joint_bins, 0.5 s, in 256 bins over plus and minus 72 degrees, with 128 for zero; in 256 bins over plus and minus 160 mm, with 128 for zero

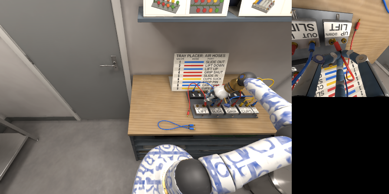R joints 81 72 80 83 -48 72 -71, 516 -263 115, 20 37 -91, 38 82 42, 5, tips 0 -8 146, 11 6 148, -10 5 148. Torso joints 596. Base. Head 0 50. Camera 17 151 736, 64 0 -77, 0 -100 0

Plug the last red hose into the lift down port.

128 128 128 128 128 128 128 12 128 121 130 128 128 128 128 128 128 128 128 128 128 128 128
